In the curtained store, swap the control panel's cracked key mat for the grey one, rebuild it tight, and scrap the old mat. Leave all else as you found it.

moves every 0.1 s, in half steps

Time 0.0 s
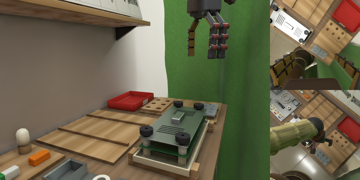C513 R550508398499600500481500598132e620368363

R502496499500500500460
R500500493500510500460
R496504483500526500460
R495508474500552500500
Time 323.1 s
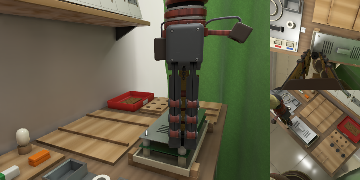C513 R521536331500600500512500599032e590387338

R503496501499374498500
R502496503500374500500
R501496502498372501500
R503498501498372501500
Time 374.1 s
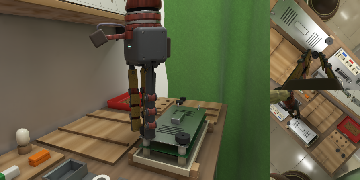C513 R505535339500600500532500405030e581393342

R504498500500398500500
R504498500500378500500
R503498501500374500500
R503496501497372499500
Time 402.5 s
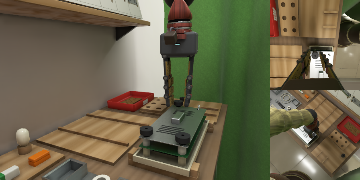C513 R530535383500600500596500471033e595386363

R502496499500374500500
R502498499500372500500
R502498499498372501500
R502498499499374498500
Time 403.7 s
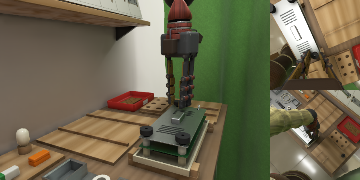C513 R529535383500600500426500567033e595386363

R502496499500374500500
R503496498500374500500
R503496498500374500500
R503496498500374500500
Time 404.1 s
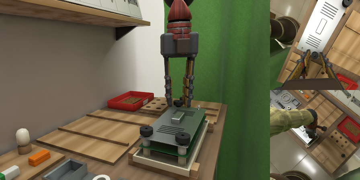C513 R530535383500600500401500485033e594386363

R502496499498382501500
R502496499498422501500
hold
hold
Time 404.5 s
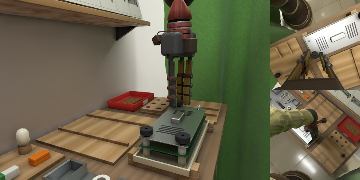C513 R529535383500600500425500434033e595386363

hold
R502498499500502500489
R502498499500504500500
R502496499500512500500
R503496498502528499500
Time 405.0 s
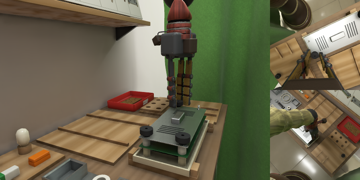C513 R529535383500600500423500437030e594386363

R503496498502566499500
R502496499501602502500
R502496499501622502500
R501496497500628500500
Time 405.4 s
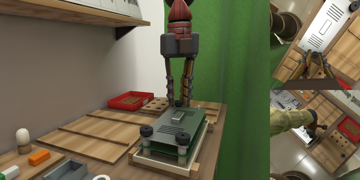C513 R530535383500600500400500494025e595386363

R501496497500628500500
R501496497500626500500
R501496497503626501500
R499496498503628501500
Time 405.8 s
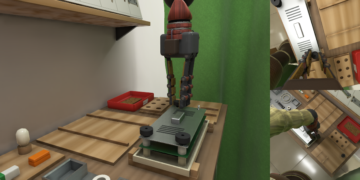C513 R530535383500600500433500574025e594386363

R499496498501628502500
R499496498501626502500
R499496498501626502500
R499496498501626502500
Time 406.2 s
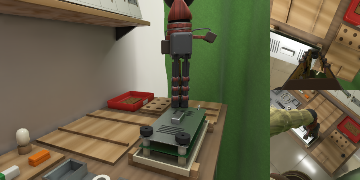C513 R530535383500600500517500599025e594386363

R500496500501626502500
R500496500501628502500
R500494500501628502500
R500494500503622501500
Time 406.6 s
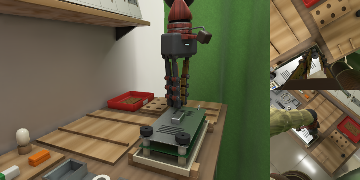C513 R530535383500600500588500548025e594386363

R500494500502594499500
R500494500500562500500
R500494500501546502500
R501494502501542502500
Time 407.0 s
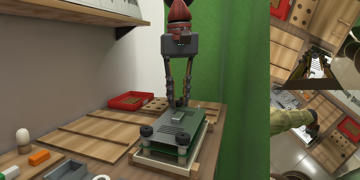C513 R530535383500600500600500497025e594386363

R501494502501540502500
R501494502500546500500
R500494500502574499500
R500494500502606499500
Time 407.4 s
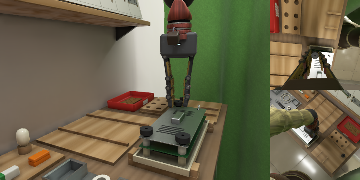C513 R530535383500600500592500460025e594386363

R501494502503622501500
R503494501503622501500
R503494501501594502500
R503494501500564500500
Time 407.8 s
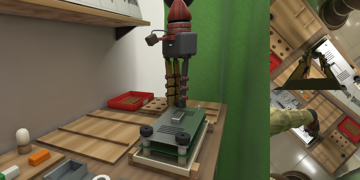C513 R529535383500600500536500407024e594386363

R502494499500546500500
R502494499502542499500
R502494499503540501500
R502494499501538502500
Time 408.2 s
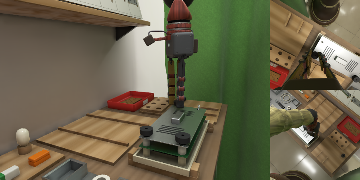C513 R529535383500600500505500400024e594386363

R502494499500524500500
R502494499500510500500
hold
hold
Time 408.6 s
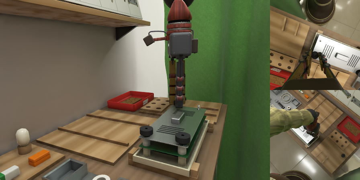C513 R529535383500600500493500400024e594386363

R502494499500498500508
R502494499500496500500
R502494499500488500500
R502494499500472500500
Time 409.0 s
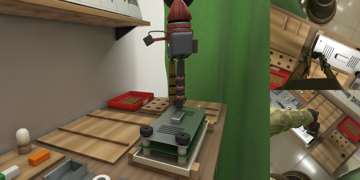C513 R529535383500600500499500400024e594386363

R502494499500434500500
R502494499498396501500
R503494501498378501500
R506498498498374501500
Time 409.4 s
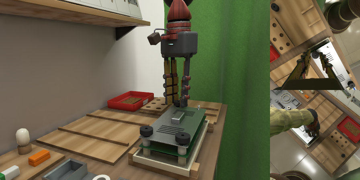C513 R529535383500600500565500424033e594386363

R503500498500374500500
R503498498500372500500
R503496498500372500500
R503496498498374501500
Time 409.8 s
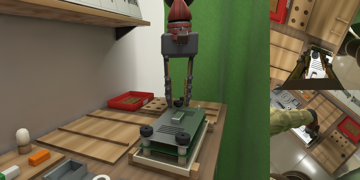C513 R530535383500600500600500505033e595386363

R503498498499374498500
R503498501499374498500
R502498499500374500500
R502496499498374501500
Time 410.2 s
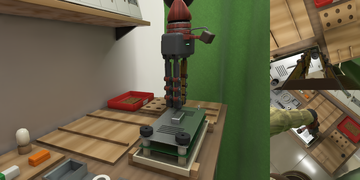C513 R529535383500600500559500581033e594386363

R503496498498374501500
R503496498498374501500
R502498499500372500500
R502496499500372500500
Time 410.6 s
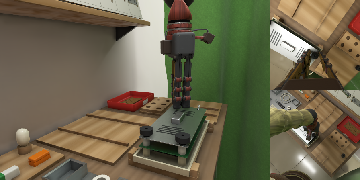C513 R530535383500600500473500596033e594386363

R502496499500374500500
R503496498498374501500
R503498498498374501500
R502496499500374500500
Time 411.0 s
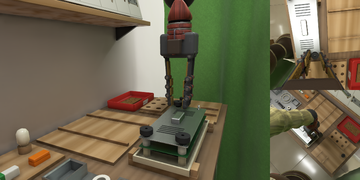C513 R530535383500600500408500540033e594386363

R502496499500374500500
R502496499500372500500
R503498498498372501500
R502496499498382501500
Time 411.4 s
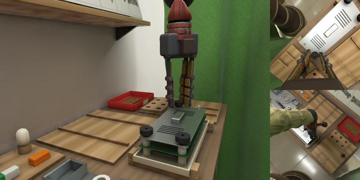C513 R530535383500600500412500453033e594386363

R502496499500424500500
hold
hold
R503496498500500500500
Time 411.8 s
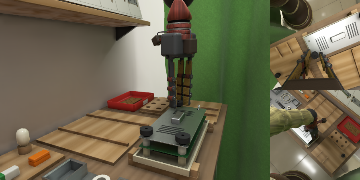C513 R529535383500600500425500434033e594386363

hold
hold
R502496499500502500489
R502498499500504500500
R502498499501512502500
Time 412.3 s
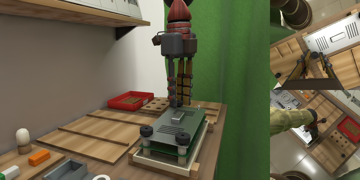C513 R530535383501600500424501434032e594386363

R502496499501528502500
R503496498500566500500
R504496500500602500500
R503496501500622500500
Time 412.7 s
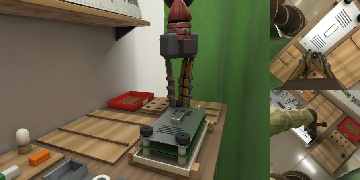C513 R529536383500600500404500472024e594386363

R503496501503628501500
R503494498502628499500
R503494498502626499500
R503494498500626500500
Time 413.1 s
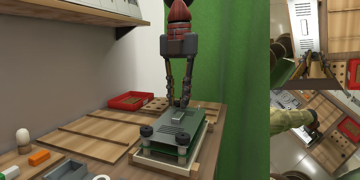C513 R530536383500600500418500558024e594386363

R503494498501626502500
R503494498501628502500
R502494499502628499500
R502494499500628500500
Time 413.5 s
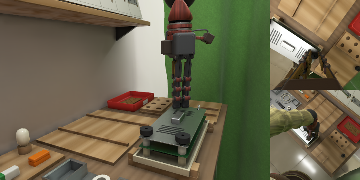C513 R530536383500600500494500600024e594386363

R502494499500626500500
R501494497501626502500
R501494497502626499500
R501494497502626499500
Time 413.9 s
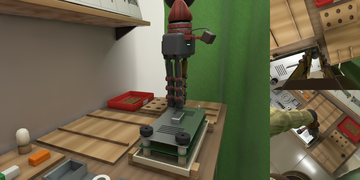C513 R530536383500600500574500567024e594386363

R501494497501622502500
R502494499501594502500
R500494500501564502500
R500494500500546500500
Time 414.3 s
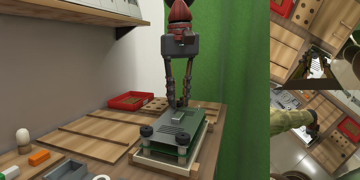C513 R530536383500600500600500505024e594386363

R500494500500542500500
R500494500500540500500
R500494500503546501500
R500494500503574501500
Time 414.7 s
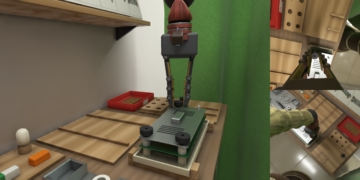C513 R530536383500600500597500474024e594386363

R500494500503600501500
R500494500500590500500
R500494500500564500500
R500494500501546502500
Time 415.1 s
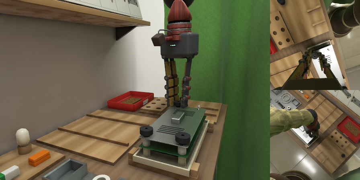C513 R530536383501600500566499425024e594386363

R500494500501542502500
R500494500501540502500
R500494500500542500500
R501494502500542500500
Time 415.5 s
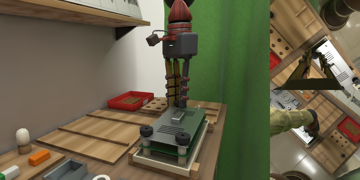C513 R530536383500600500541500409024e594386363

R501494502503542501500
R501494502503540501500
R501494502501540502500
R501494502500542500500
